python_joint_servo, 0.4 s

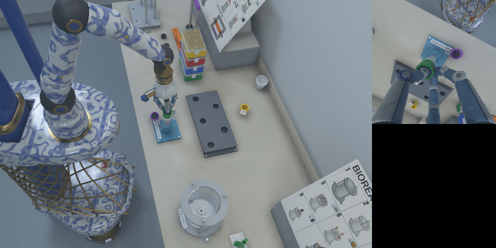R joints -23 14 -3 125 -14 42 -71, 414 87 937, 8 -16 -98, -21 96 -17, 3, tips 0 -11 146, 7 4 146, -8 4 145. Torso joints 524. Base. Camera 459 -632 2013, 3 52 -85, 100 5 6
arm.servo_j([-0.405, 0.241, -0.046, 2.176, -0.253, 0.725, -1.242])
arm.gripper.move(0.003)
arm.move_thumb(0.000, -0.011, 0.146)
arm.move_index(0.007, 0.004, 0.146)
arm.move_middle(-0.008, 0.004, 0.145)
torso.move(0.524)
base.move(0.000, 0.000, 0.000)

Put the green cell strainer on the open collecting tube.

arm.servo_j([-0.406, 0.249, -0.047, 2.180, -0.256, 0.713, -1.237])
arm.gripper.move(0.000)
arm.move_thumb(0.000, -0.012, 0.146)
arm.move_index(0.006, 0.004, 0.145)
arm.move_middle(-0.007, 0.004, 0.145)
